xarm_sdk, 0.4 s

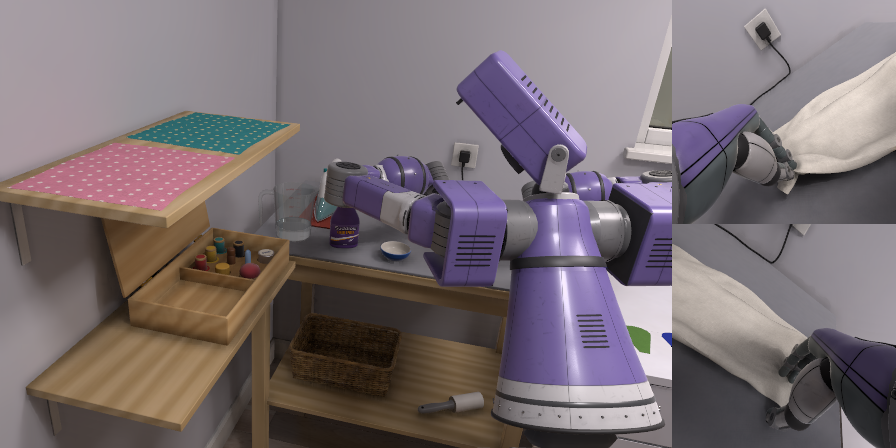R 496 -152 15, 0 -1 -100, 94 -34 0, 43, tips 16 18 124, 21 76 125, 4 76 125, -13 76 121. L 585 72 49, 11 -3 -99, -96 27 -11, 0, tips 14 -41 125, 22 -48 125, 8 -49 126, -13 -47 122. Base. Camera -860 556 676, 91 -12 -40, -11 -99 6
right.set_servo_cartesian([495.7, -151.7, 15.0, 179.9, 0.3, 70.1])
right.set_gripper_position(383)
right.move_thumb(15.5, 17.8, 124.4)
right.move_index(20.9, 76.4, 125.4)
right.move_middle(3.9, 75.6, 125.0)
right.move_ring(-12.7, 76.2, 121.5)
left.set_servo_cartesian([585.2, 71.8, 49.1, -173.7, -0.1, -106.0])
left.set_gripper_position(0)
left.move_thumb(14.1, -41.3, 124.8)
left.move_index(22.1, -47.8, 124.9)
left.move_middle(8.1, -49.3, 125.7)
left.move_ring(-12.6, -46.7, 121.8)
base.move(0.0, 0.0, 0.0)

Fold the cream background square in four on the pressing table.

right.set_servo_cartesian([494.9, -151.8, 13.2, 180.3, 0.4, 70.1])
right.set_gripper_position(271)
right.move_thumb(15.1, 24.1, 124.4)
right.move_index(20.9, 68.8, 125.4)
right.move_middle(3.9, 69.4, 125.0)
right.move_ring(-12.7, 68.1, 121.4)
left.set_servo_cartesian([585.3, 71.8, 49.1, -173.7, -0.1, -106.0])
left.move_thumb(19.6, -79.0, 104.0)
left.move_index(17.6, -26.6, 113.5)
left.move_middle(4.7, -37.7, 119.1)
base.move(0.0, -0.1, 0.0)
